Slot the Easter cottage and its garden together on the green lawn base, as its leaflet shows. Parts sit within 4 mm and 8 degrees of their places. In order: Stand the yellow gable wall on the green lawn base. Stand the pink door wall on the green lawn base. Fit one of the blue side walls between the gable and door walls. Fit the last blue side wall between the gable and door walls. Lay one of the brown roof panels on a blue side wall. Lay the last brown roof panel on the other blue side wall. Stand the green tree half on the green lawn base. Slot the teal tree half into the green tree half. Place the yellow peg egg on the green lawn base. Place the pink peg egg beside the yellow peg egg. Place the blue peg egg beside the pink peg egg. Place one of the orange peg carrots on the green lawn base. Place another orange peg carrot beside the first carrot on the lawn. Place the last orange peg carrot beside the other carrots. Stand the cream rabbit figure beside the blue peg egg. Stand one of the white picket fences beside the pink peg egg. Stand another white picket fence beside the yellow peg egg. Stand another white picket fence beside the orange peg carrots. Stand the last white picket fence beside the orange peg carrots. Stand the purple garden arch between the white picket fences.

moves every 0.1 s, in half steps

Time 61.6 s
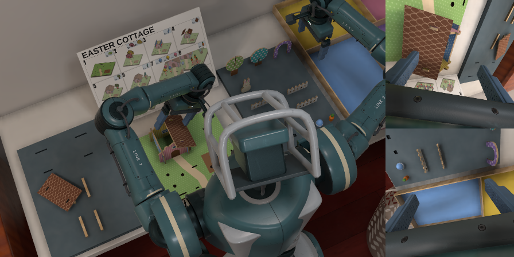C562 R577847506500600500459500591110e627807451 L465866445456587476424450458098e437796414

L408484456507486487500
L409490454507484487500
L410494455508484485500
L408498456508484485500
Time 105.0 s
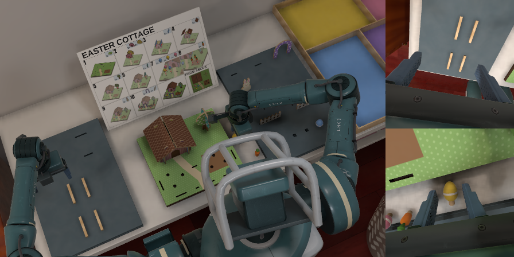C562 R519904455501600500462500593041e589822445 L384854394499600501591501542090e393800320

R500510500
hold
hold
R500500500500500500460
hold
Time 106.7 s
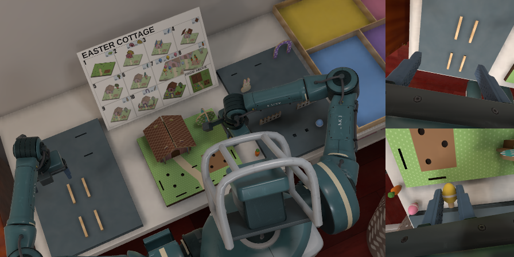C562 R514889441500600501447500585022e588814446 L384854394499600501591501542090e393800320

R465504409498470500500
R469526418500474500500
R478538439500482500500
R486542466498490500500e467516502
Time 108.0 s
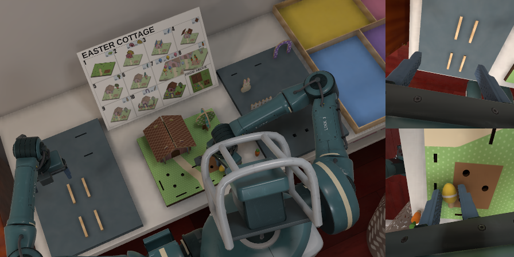C562 R507901424501600500433501574032e575820447 L384854394499600501591501542090e393800320

hold
hold
R500500500502500499500
R500498500508504494500
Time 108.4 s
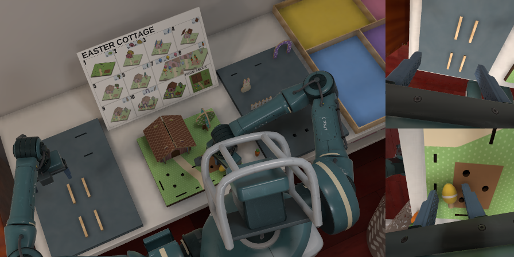C562 R507901424502600501433500575040e574820447 L384854394499600501591501542090e393800320

R500496502514510485500
R500496502517512480500
R500496500520510478500
R500496500520504476500
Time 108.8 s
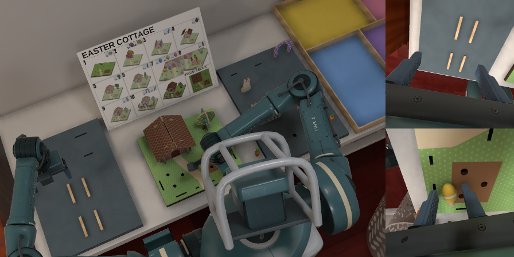C562 R507900424517597514439499579040e563818446 L384854394499600501591501542090e393800320

R500498500519502474500
R500498500519500472500
R500498500521500474500
R500500500521500474500
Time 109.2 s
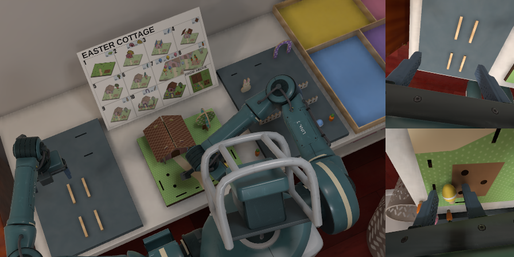C562 R507899425536589528439499579040e548818443 L384854394499600501591501542090e393800320

R500500500519500474500
R502500500519500474500
R502500500519500474500
R500500500518500476500
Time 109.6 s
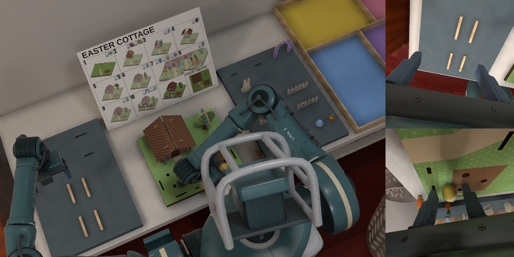C562 R508899425551577539439500579040e536820437 L384854394499600501591501542090e393800320

R500500502516500479500
R500498500509500488500
hold
hold
hold
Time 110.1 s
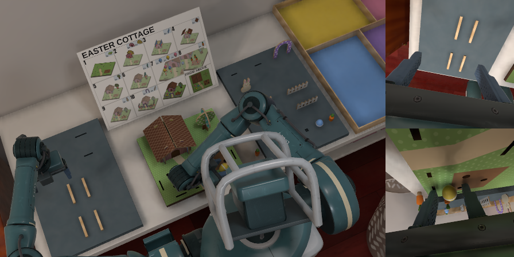C562 R508899425558568544439500580040e530821434 L384854394499600501591501542090e393800320

R500500502
hold
R503502503
R505504503
hold
R500502500500500500460
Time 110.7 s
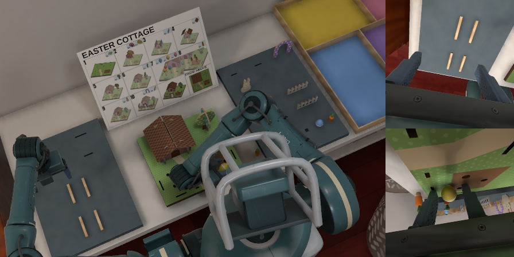C562 R509899426558568544439500580040e531821434 L384854394499600501591501542090e393800320

R500500500
hold
hold
hold
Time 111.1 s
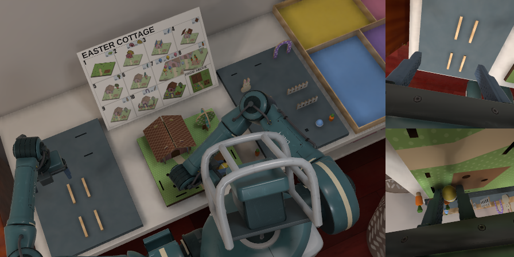C562 R509899426558568544439500580022e531821434 L384854394499600501591501542090e393800320

hold
R500498500
R500484500e496472499
R499466498500500502500e495450497
R492456492494502509500e507452504
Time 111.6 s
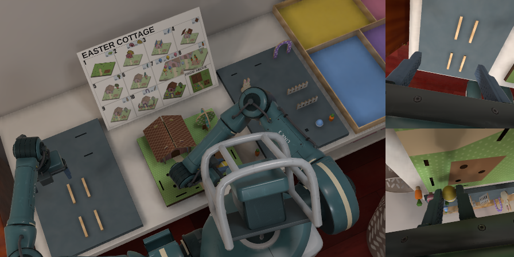C562 R509896426558568545439500579022e530816434 L384854394499600501591501542090e393800320

R483456487487506517500
R475468485478512530500
R465480483471516540500
R459486482470518546500
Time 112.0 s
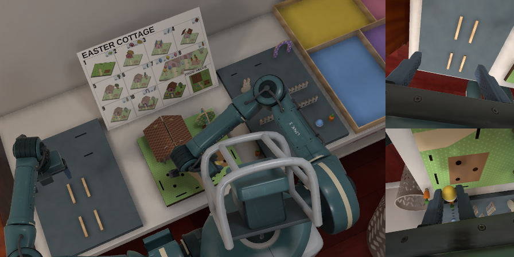C562 R502888422541588525447500585022e539810439 L384854394499600501591501542090e393800320

R455490481471518550500
R453494480473518551500e571528528
R453498480475518551500
R455500482477518552500
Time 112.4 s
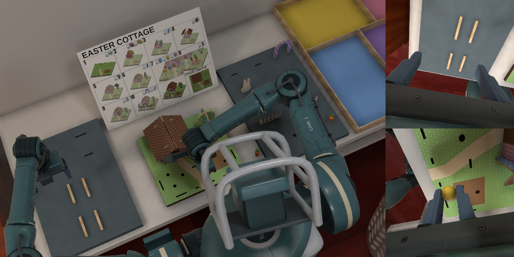C562 R491887417505600503460499592022e554814445 L384854394499600501591501542090e393799320

R454498484479516552500
R454498484480516555500
R454498484482518555500
R454498484484518556500
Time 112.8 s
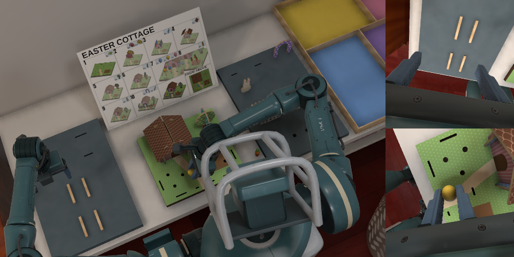C562 R480886414464593491473499596022e568823447 L384854394499600501591501542090e393799320

R456500487486518554500
R456504487488518555500
R454508486490516555500
R457516489493516554500
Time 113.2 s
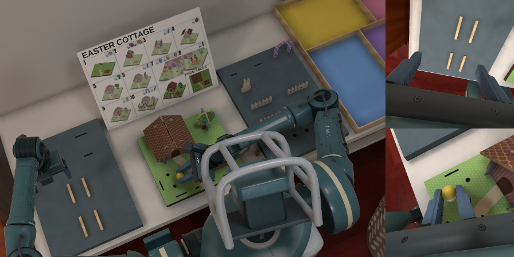C562 R471887411433573490484499599022e579838444 L384854394499600501591501542090e393799320

R463528493494516548500
R478538497497510530500
R492540500e507538481
R498526500
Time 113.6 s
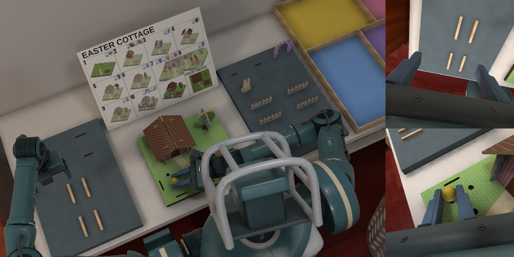C562 R466894410417556494492499600022e584854437 L384854394499600501591501542090e393799319

hold
hold
R500500500
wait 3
R500500502
hold
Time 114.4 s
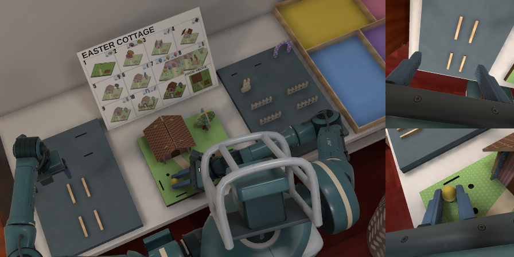C562 R466894410417556494492499600022e584855437 L384854394499600501591501542090e393800320

hold
hold
R499506498499500506500
R497510495496500507500e511526482
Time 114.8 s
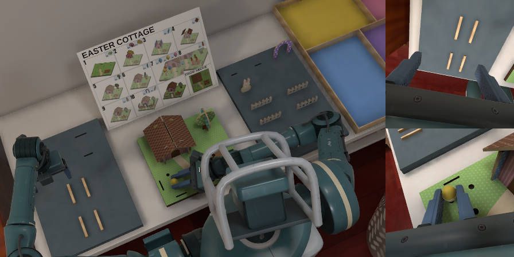C562 R466895410416554493492500600022e584855436 L384854394499600501591501542090e393800320

R497512495497500505500e509528482
R499512498e505520487
hold
hold
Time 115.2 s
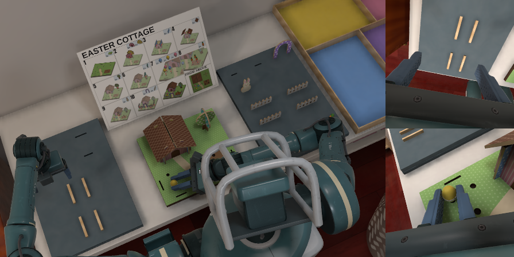C562 R466896410415551493492500600022e586860433 L384854394499600501591501542090e393800320

hold
R500502500
R498498501
R500496502
R502498500
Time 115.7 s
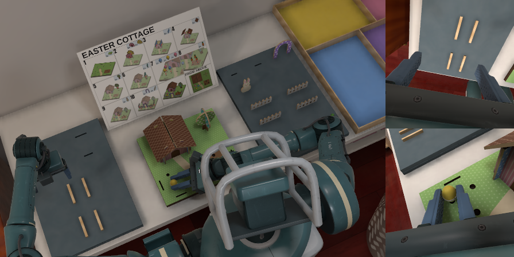C562 R465896410415552493492501600022e585859434 L384854394499600501591501542090e393800320

R502504500
R500508500
R500506500
hold
